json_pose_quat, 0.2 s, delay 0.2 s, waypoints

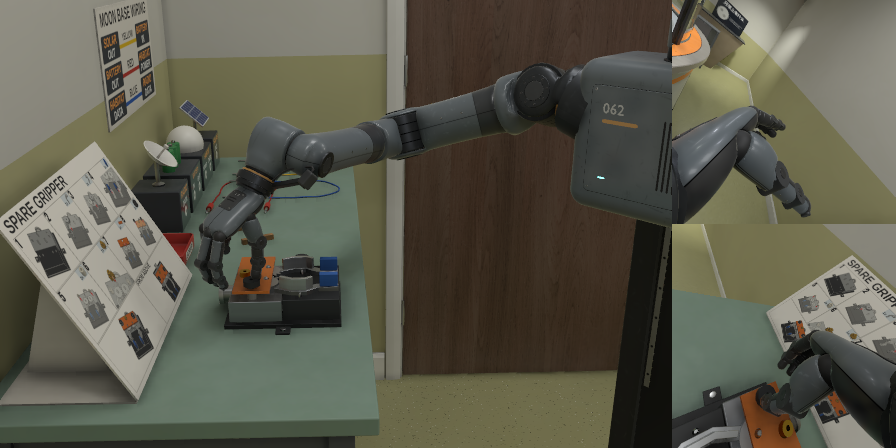R 611 -418 910, 0 0 -100, 100 -2 0, 44, tips 26 13 124, 26 74 125, 6 74 125, -13 41 67. L 443 287 1121, 71 -68 -20, -69 -72 3, 96, tips 17 13 122, 29 -106 123, 6 -107 125, -18 -107 121. Camera 1204 528 1396, -61 -71 -34, -76 65 -2
{"right": {"position": [0.611, -0.418, 0.910], "rotation": [0.001, -0.713, -0.701, 0.001], "gripper": 0.044, "thumb": [0.026, 0.013, 0.124], "index": [0.026, 0.074, 0.125], "middle": [0.006, 0.074, 0.125], "ring": [-0.013, 0.041, 0.067]}, "left": {"position": [0.443, 0.287, 1.121], "rotation": [0.245, 0.724, -0.279, 0.581], "gripper": 0.096, "thumb": [0.017, 0.013, 0.122], "index": [0.029, -0.106, 0.123], "middle": [0.006, -0.107, 0.125], "ring": [-0.018, -0.107, 0.121]}}

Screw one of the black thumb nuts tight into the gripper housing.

{"right": {"position": [0.597, -0.412, 0.901], "rotation": [-0.001, -0.712, -0.702, -0.001], "gripper": 0.016, "thumb": [0.020, 0.032, 0.122], "index": [0.026, 0.074, 0.124]}, "left": {"position": [0.446, 0.283, 1.121], "rotation": [0.244, 0.725, -0.278, 0.580]}}
